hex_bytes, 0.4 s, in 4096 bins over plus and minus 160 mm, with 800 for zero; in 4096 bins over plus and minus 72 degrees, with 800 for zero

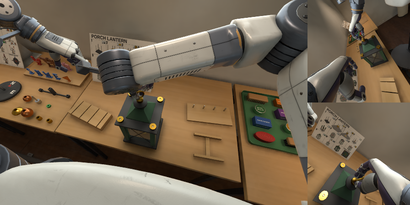R -57 374 297, -2 100 0, 27 0 96, 7, tips 13 37 123, 23 60 125, 6 57 123, -10 41 58, -21 41 52. L -293 347 387, 0 100 0, -100 0 -1, 37, tips 15 -11 113, 15 -82 113, 6 -43 74, -10 -40 66, -22 -39 60. Base. Head 14 55. Camera 1451, 0 82 57, 100 0 0

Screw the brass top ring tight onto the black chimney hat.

80180D80780A7FC8E0B5A80275E80880D88D80C7FF88980E8067F982C7FA8008228008008008008008009E4800800800800800800800800800800800800800800800800800800800800
